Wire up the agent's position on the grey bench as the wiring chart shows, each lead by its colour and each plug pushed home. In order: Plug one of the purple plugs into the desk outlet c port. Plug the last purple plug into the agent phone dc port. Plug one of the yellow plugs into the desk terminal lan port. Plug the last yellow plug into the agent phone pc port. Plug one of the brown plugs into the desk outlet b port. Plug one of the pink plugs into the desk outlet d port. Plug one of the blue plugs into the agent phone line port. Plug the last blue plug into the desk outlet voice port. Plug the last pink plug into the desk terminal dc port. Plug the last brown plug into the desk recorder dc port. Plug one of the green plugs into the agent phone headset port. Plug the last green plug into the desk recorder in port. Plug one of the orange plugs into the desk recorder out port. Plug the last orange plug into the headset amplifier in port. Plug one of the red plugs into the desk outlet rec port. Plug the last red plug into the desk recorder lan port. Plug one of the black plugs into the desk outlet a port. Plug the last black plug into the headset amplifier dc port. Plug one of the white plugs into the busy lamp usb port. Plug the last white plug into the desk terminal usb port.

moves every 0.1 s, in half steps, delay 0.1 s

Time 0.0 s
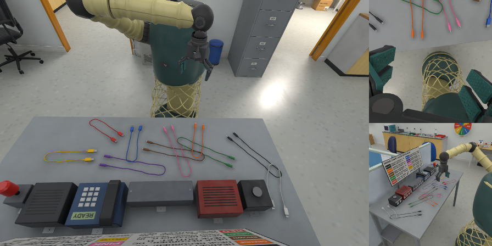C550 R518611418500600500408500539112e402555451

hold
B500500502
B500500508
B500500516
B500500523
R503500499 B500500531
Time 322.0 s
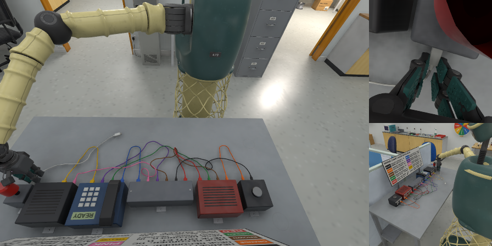C550 R348683324500600501400500497015e382570428

R508498491
R507500488
R506500485
R505500487
R507500488
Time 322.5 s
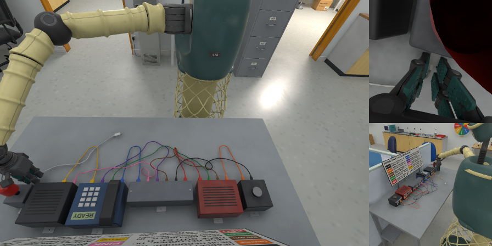C550 R348683322500600501400500497015e383570426

R508500486
hold
hold
R506500494
R507500500496500500514
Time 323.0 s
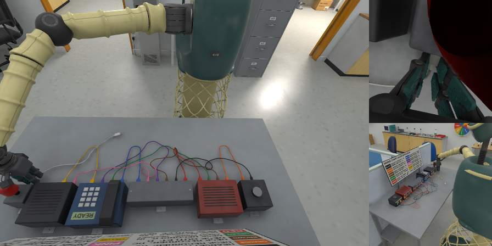C550 R348683322500600502400500497015e383571425

R507500500497500498512
R507500500498498499500
R502500504
R501500505502500501500
hold
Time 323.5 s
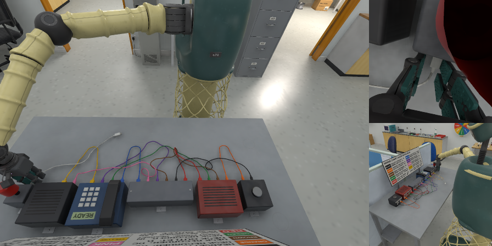C550 R349683322500600500400500497027e382570427

hold
hold
hold
R503482506
R508464514500498500500
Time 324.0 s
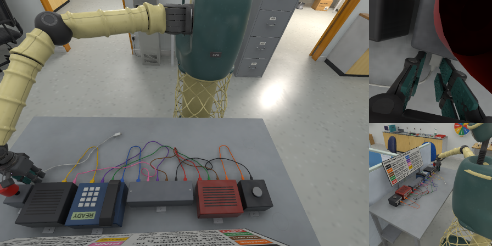C550 R348683323500600500400500497027e382570428

R519456532500490500500e480498539
R533458547500480500504
R539464555500472500500
R543470557501466498500
R547478558503464499500
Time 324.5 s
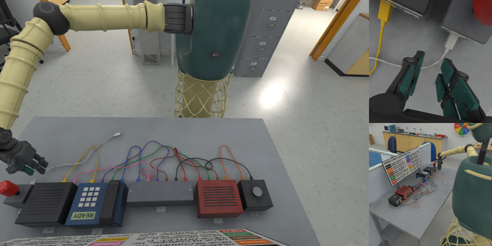C550 R355672333499600499402499480031e374566446

R549486554503462499500
R547496551501462498500
R543504546501462498503e486528543
R545508542503462499500
R546508541503462499497
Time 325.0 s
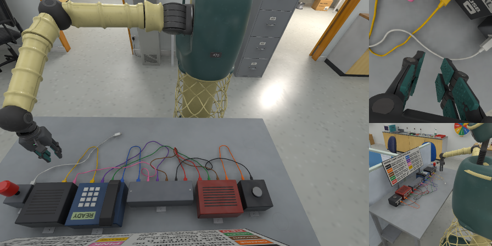C550 R366670346500600499415499447034e369571462

R547508542501462498500
R550508541501462498500
R548510540501462498500
R548510537500462500500
R547510539500462500500
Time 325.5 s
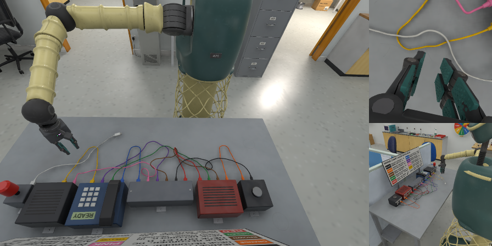C550 R379672357500600500439500421029e367577472

R548510540503462499500
R547510539503462499504
R546510536501462498500
R544508535500462500500e499516530
R542506536500462500497
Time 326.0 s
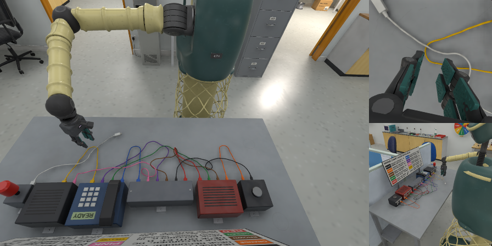C550 R391674367500600500471500404033e366582480

R543508537501462498500
R544512540501462498500
R542510539501462498500
R541510538501462498500
R542510536500462500500e500510523
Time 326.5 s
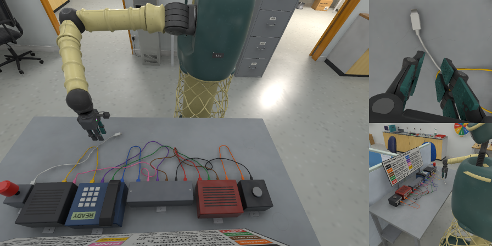C550 R404676378500600500507500400031e366588488

R539512537500464500500
R536516533501468498500
R532518528501472498500
R521524515500484500500
R509528505
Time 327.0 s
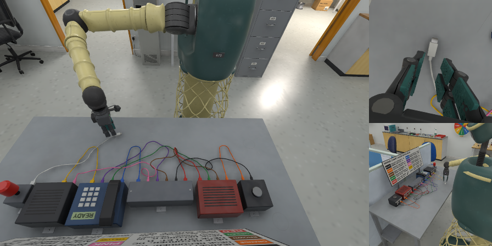C550 R413680386500600500537500407031e366589491

R502518501
hold
hold
hold
hold
